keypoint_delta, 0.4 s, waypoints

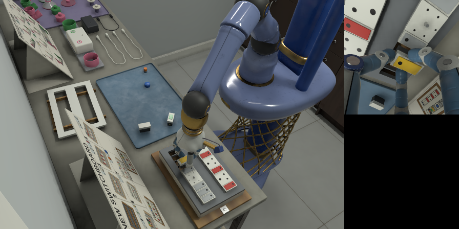R 90 831 565, 0 100 1, -87 1 -49, 22, tips 0 -18 146, 16 9 146, -17 10 146. Base. Camera 927, 3 74 67, 100 -5 0

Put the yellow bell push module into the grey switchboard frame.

R501504501488501492513500507t500506498i490496495m510496496 B500500500
